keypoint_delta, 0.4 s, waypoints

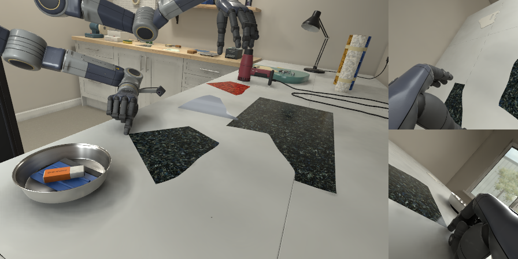R -158 279 572, 4 76 -65, 15 -65 -75, 0, tips 21 44 80, 16 57 127, 6 44 75, -10 40 66, -22 39 60. L 97 48 648, 8 97 -25, -30 26 92, 96, tips 15 12 123, 21 -106 124, 4 -106 125, -13 -107 122, -28 -104 102. Camera 282, 4 41 91, 100 -9 0

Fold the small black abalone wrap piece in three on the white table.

R507516499498504504499505504t500498501i506469487m500500500r500500500l500500501 L503502499499499501500500501
